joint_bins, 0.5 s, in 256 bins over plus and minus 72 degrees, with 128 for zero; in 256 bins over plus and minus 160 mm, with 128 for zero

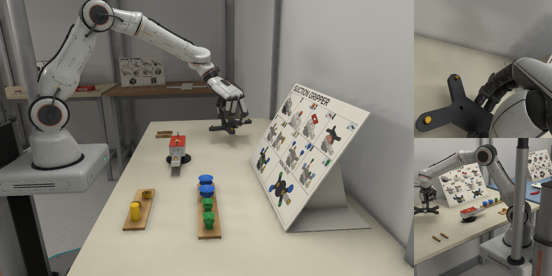R joints -27 26 91 -59 59 71, 698 207 929, 1 1 -100, 82 -57 0, 47, tips 22 31 176, 34 99 178, 9 99 178, -14 60 80, -31 59 72. Torso joints 455. Base. Camera 559 -977 1253, 3 95 -31, 100 -4 -2

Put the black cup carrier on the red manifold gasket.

128 129 120 117 188 157 59 128 128 128 128 128 128 128 128 128 128 128 128 128 128 128 128 128 128 128
